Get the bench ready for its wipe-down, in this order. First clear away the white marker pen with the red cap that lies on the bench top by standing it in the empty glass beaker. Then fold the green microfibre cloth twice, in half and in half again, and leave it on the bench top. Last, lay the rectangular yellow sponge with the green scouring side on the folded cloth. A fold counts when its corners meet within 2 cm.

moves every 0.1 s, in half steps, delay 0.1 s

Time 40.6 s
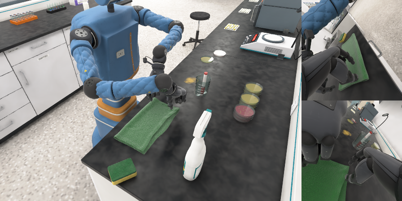C540 R528659433501600502572497570019t517521623i526571625m506543575r487540567e438623423 L503659450513598488538506592020t517479624i526429625m506456575r487460567e537607548

R498536506500498500500 L500534500
R498528504 L500526500
R500518504 L500518502
R498510504 L500512504
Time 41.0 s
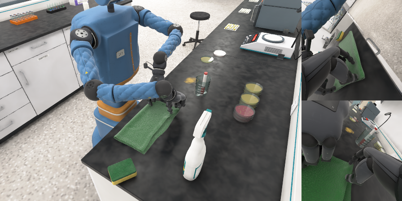C540 R528666434501600502571497570019t517521623i526571625m506543575r487540567e438626424 L504666449513599488539506592020t517479624i526429625m506456575r487460567e536612548

Le496516498
R498500502
hold
hold
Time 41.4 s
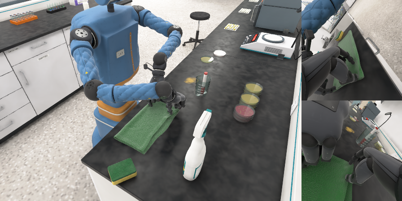C540 R528667434502600502571497570019t517521623i526571625m506543575r487540567e438627424 L503667449513598488539506592020t517478624i526429625m506456575r487460567e536614548

R498500500t500503501i499496500 L498502500t501497500i500503500
R496500498t500505501i499494500 L496502498t500494500i499506500
R494500498t500505500 L496500498
R494500498t500506500i499494500 L496500498t500495500i499506500
R496500496t500506500i499494500 L496500498t501496500i500507500
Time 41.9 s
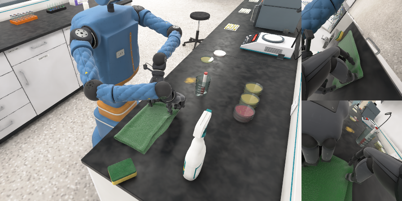C540 R527667433501600502571497570013t517525624i525567625m506543575r487540567e437627424 L503667448513598488539506592014t516475624i525433625m506457575r487460567e535614547

R496500496i499493500 L496502498t501496500i500507500
R494500496t500506499i499493499 L496502498t501495500i500507499
Rt499506499i499493499 L496500498t500495500i499508499
R496500498t499506500i499493500 L496500498t500495500i499507499
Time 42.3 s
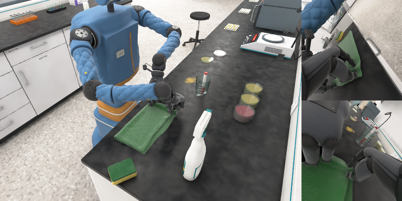C540 R527667432501600502571497570004t517531624i525560625m506543575r487540567e437627424 L502667447513598488539506592006t516471624i525440626m506457575r487460567e534614546

R494500496 L496502498t500495500i499506500
R494500496t500506500i499492499 L496502498t501494500i500506500
R496502496t500507499i499495498 L496500498t501493500i499507499
Rt500508499 Lt501496499i499508498
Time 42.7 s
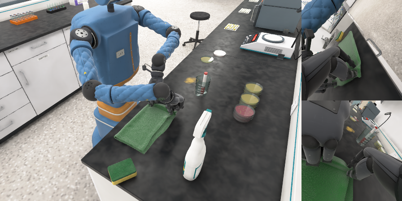C540 R526667431502600502571497570000t517534625i524556627m506543575r487540567e436627423 L502667446513598488538506592001t515468624i524445626m506456575r487460567e533614545

R498500500t500507498i499491497 L498500502t502492498m500500499
R498490502t501511497i499488496m500500498r500501499 L500492504t502487496i499511496m500500498r500500498
R498478504t502516495i499484494m500500497r500500497 L502478506t503483495i499514494m500500497r500500497
R500458510t502517495i499485494m500500497 L504458508m500500497
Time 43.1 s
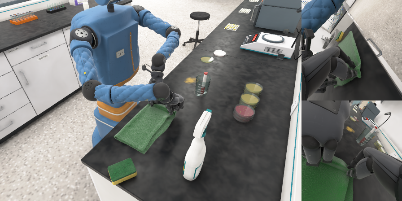C540 R526667431501600502571497570000t516534625i524553626m506543575r487540566e436627423 L502667446513598489538506592000t515466624i524448625m506456574r487460566e533614545

R503446514m500500497r500500497 L505446512m500500497r500500497
R503452514m500500497r500500497 L505452512m500500497r500500497
R500466510m500500497r500500497 L504468508m500500497r500500497
R500482506m500500497r500500497 L502482504m500500497r500500497
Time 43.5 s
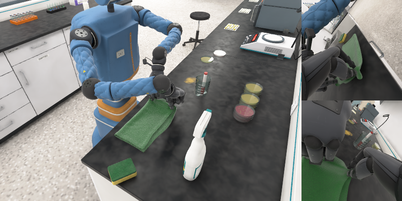C540 R526657433501600502571497570000t515535625i524551625m506544571r487540563e437623422 L503657447513598488538506592000t515465624i524448625m506456570r487460562e535609547

Rm500500497r500500497 Lm500500497r500500497
Rm500500497 L498496504m500500497
Rm500500497r500501498 Lm500500497r500499498
Rm500500497
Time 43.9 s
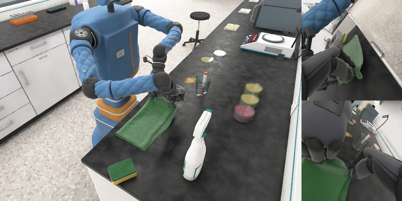C540 R526656433501600502571497570000t515535625i524552625m506544567r487540559e437623422 L503655447513599488538506592000t515465624i524448625m506456567r487460559e535608547

R500496504m500501498r500501499 L500496504m500499498r500499499
R505490512r500501499 L505492512r500499499
R511482521m500501499r500501499 L509482524r500499499e515488515
R522470535r500501499 L518470539r500499499e525480527
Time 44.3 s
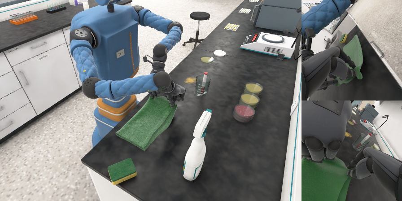C540 R527655434501600503571497570000t515535625i524552625m506544564r487542557e438622423 L504655448513598488539506592000t515465624i524448625m506455564r487459557e536608548

R528460545r500501499 L525460551e534478540
R533454552 L529454559
R535450552e545472516 L529450561
R535446550 L525446559
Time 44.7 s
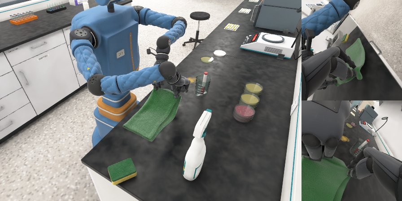C540 R533648442501600502571497570000t515535625i524552625m506545563r486543556e444620425 L509647458513598488538506592000t515465624i524448625m506455564r486458556e543603556

R530444547 L523444553
R524444537 L518442543
R517446525 L512446531500502502500
R506472508 L501472512496502504500
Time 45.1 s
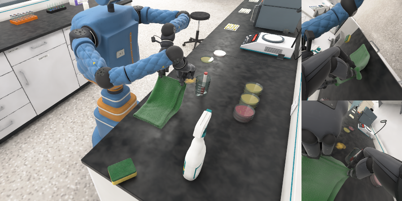C540 R540636452501600502571498571000t515535625i524552625m506545563r486543556e452613428 L515636469513598488538506592000t515465624i524448625m506455564r486458556e549597567

R498502490 L490504496494502506500
R487532475 L485530483490500508500
R483544471 L481544475490500508500
R485540475 L483540479492500506500
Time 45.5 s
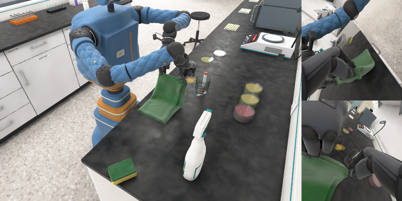C540 R539636451501600502571498571000t515535625i524552625m506545563r486543556e452613428 L515635468509598483538512591000t514464624i524448625m506455564r486458556e550600569

R489526483 L487528487494500504500
R496512492 L490514496496500502500
hold
hold
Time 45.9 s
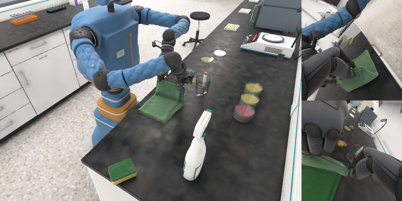C540 R537642448501600503571497571000t515535625i524552625m506545563r486543556e449616427 L513641464506598479538517591000t514464624i524448625m506455564r486458556e549606567

hold
R488504491 L486504493496502502500e496502490
R477510481 L475508483494502504500
R464518468 L460516470490500506500
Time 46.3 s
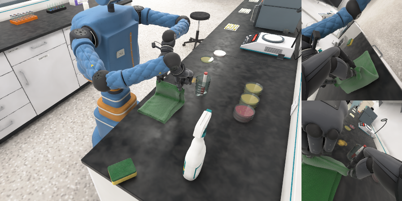C540 R536643446501600502571498570000t515535625i524552625m506545563r486543556e448617426 L511642463505597477538520590000t514464624i524448625m506455564r486458556e549606567

R456528458 L454528460488500509500
R458536456e459514484 L454538458488500509500
R466542458e465512488 L460544460488500509500
R472542461 L468542468490500506500
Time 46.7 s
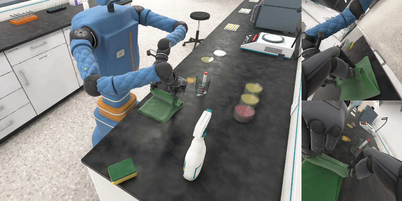C540 R528650438501600502571497570000t515535625i524552625m506545563r486543556e439620423 L503649454500595469536529589000t514464624i524448625m506455564r486458556e545612561

R478540467 L475538473492500504500
R483534473 L479534477494500504500
R485530479 L481532483496500504500
R487522485 L483524489496500502500
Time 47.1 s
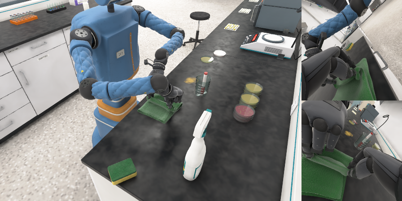C540 R523658431501600503571497570000t515535625i524552625m506545563r486543556e434623421 L499657448496594465535534587000t514464624i524448625m506455564r486458556e541620557

R492514490 L486516493
R496504494t502509497i499493497m500499503r500499502 L490506496t503493498i499507497m500500502r500500502
R496500496t502497499i501507500m500500506r500497506 L492500498t503504500i501493500m500501507r500502506
R496496494t502489499i502516500m500498508r500499507 L492498498t503512500i502484500r500501507
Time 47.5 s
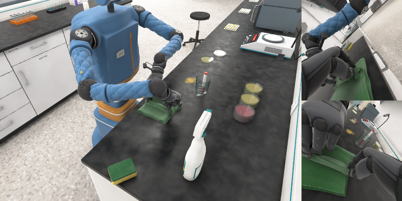C540 R522661429501600503571497570000t515535625i524552625m506544565r487542557e432624421 L497660446496593464535535587000t514464624i524447625m506455565r487458557e539623555

R496492494t502488499i502517499m500499508r500500507 L490494498t503513500i501484499m500500506
R492478492t500490499i501513499m500500506r500500505 L492480492t501512500m500500506r500501505
R487464489t500496500i501505500 L489462489t500506500i500496500
R487452485 L485450485t500501500
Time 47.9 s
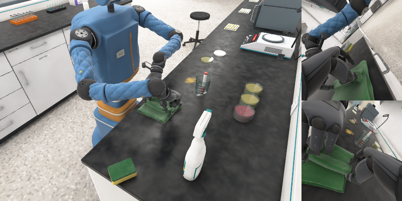C540 R521658427501600502571497570016t517523623i526570624m506543574r487541566e432623421 L496657444496593464535535587017t517477624i526431625m506456574r487460565e538622553

R487448485i500499500 L485448485r500500501e491464478
R489458489i500499500 L490460491e495464484
R494472494 L496474496t500499500e500472494
L498486500
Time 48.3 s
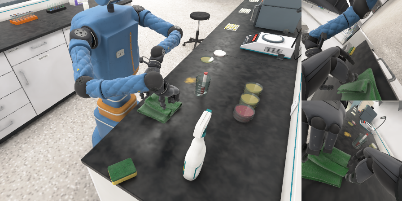C540 R518649424502600502571497570017t517523624i526569625m506544575r487541566e431619419 L493648441496593464535535587018t517477624i526431625m506456575r487460567e536615549

hold
hold
R498496504
hold
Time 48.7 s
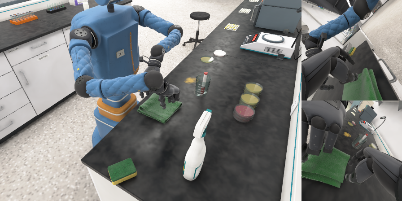C540 R518648423501600502571497570017t517523624i526569625m506544575r487541566e431619419 L493647441496593464535535587017t517477624i526431625m506456575r487460567e536613549

hold
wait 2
R503526512
R507554520
R509562524
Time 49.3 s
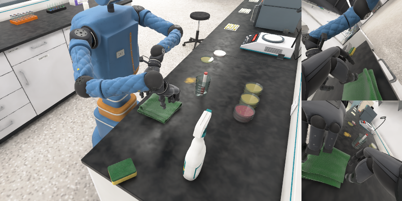C540 R519650424501600502571497570017t517523624i526569625m506544575r487541566e431620420 L493647441496593464535535587017t517477624i526431625m506456575r487460567e536613549

R507554520
R503540514
R500526504
R496512498
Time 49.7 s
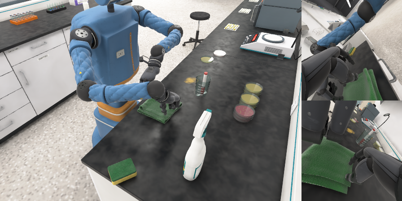C540 R520663428501600503571497570017t517523624i526569625m506544575r487541566e431626421 L493647441496593464535535587017t517477624i526431625m506456575r487460567e536613549

R494502496
R494496496
R494494496
R494484496
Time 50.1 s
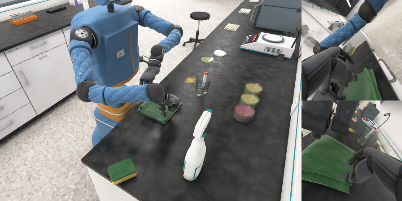C540 R520665427501600502571497570016t517524624i526569625m506544575r487541566e430626421 L493647441496593464535535587017t517477624i526431625m506456575r487460567e536613549

R496470498
R496450496e506474494
R496436494
R498436494
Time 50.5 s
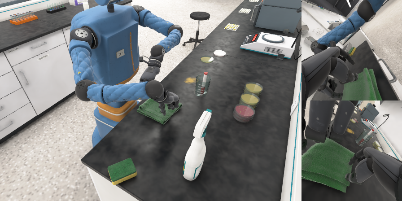C540 R519659425501600502571497570016t517524624i526569625m506544575r487541566e430623420 L493647441496593464535535587017t517477624i526431625m506456575r487460567e536613549

R498450494
R498470498
R498488502
hold
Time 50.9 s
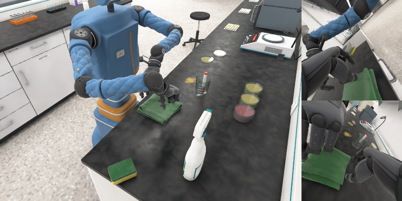C540 R518649423501600502571497570016t517524624i526569625m506544575r487541566e431619419 L493647441496593464535535587017t517477624i526431625m506456575r487460567e536613549

hold
R496496498498504500500t500497500i500503500 L502494508t500503500i500497500
R492494490500510500500t500491500i501508500 L507488514500498500500t500508500i501492500
R483490481500518500500t500486500i501513500 L513482523504494502500t500513500i501487500
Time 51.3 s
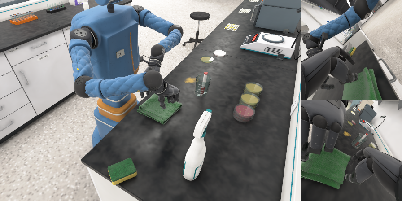C540 R518648423501600502572498569019t517522624i526571625m506544575r487541566e430619419 L493647441496593464535535587019t517478624i526429625m506456575r487460567e537613549

R479488471500526500500t500483500i502516500 L520478531506492502500t500512500i501489500
R474486465500532500500t500482500i502517500 L522474535506490502500
R472486461500536500500t500484500i502516500 L526472539506488502500
R470484459500536500500i501510500 L526472539506488502500i500499500
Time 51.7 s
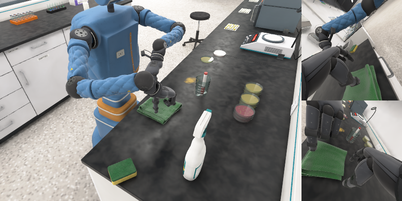C540 R513646415502600502585498552049t517502624i528591625m506544575r487541566e423618417 L498642448497595467528532590038t517491624i527417625m506456575r487460567e541611554

R472484459500536500500 L526472539508490502500
R472486459498536500500 L526472539508490502500
R472486461498534500500 L526476541508488500500e517474527
R472488461500534500500 L528480543508488502500
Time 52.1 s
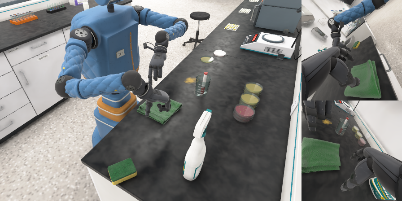C540 R507644406502600501596498527060t517494624i528598625m506544575r487541566e413616416 L504637456499596473520527594039t517492624i527416625m506456575r487460567e545607560

R470490459500536500500 L528482543508488502500
R470494459500536500500 L530486543508488502500
R472494461500536498500e468488500 L530486543508488502500
R472496461498536500500e472486499 L530486543508488502500
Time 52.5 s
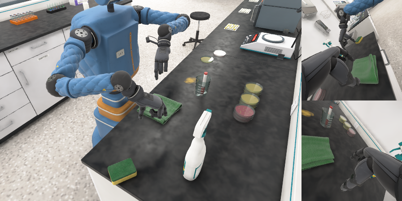C540 R501643396502600501600498500060t517494624i528598625m506544575r487541566e405614416 L511634465500598478511522597039t517492624i527416625m506456575r487460567e549603567

R472496459498534500500 L528488543508488502500
R472498461500534500500 L528488543508488502500
R470496461500536500500 L530486543508488502500
R472496461500536500500 L530484543508488502500e510480532
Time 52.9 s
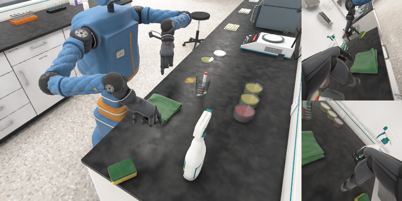C540 R495642387503600500596498473060t517494624i528598625m506544575r487541566e399612416 L518632474500599484501516599039t517492624i527416625m506456575r487460567e552601574

R472498459500536500500 L528484543508488502500
R472498459498536500500 L528482543508488500500
R470498459498536500500 L528480543508488502500
R470502461500534500500 L530480541508488502500
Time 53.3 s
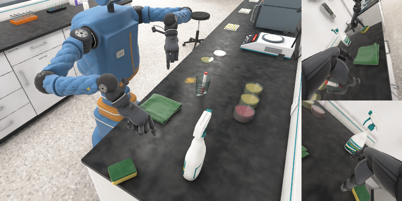C540 R488643377503600499585497447060t517494624i528598625m506544575r487541566e395610416 L524628483501599490492510599039t517492624i527416625m506456575r487460567e554597582

R472506461500534500500 L528480541508488502500
R472510459498536500500 L526482539508490502500
R472514459498536502500 L524484535508490502500
R472518461500536502500 L517486525506492500500
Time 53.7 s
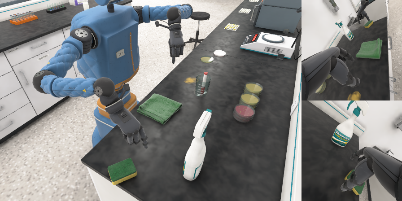C540 R482645367502600498568497426060t517494624i528598625m506544575r487541566e393610416 L530625491500600496483504598039t517492624i527416625m506456575r487460567e555594588

R472520461500536500500 L511490517
R472520459498536500500
R472518461498534500500
R474516465500532500500 L500498504
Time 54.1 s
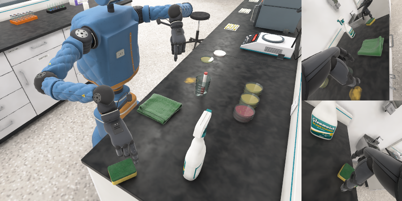C540 R476650358501600498545498411060t517494624i528598625m506544575r487541566e394612416 L533624494500600498480502598039t517492624i527416625m506456575r487460567e556592591

R476514469500528500500
R483510477498522500500
R489504487498514500500
R496500496
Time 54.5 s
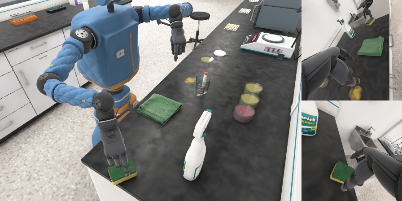C540 R472654351501600498527498404060t517494624i528598625m506544575r487541566e396613416 L533624494500600498481502598039t517492624i527416625m506456575r487460567e556592591

R498496502500502500500
hold
hold
R500506504
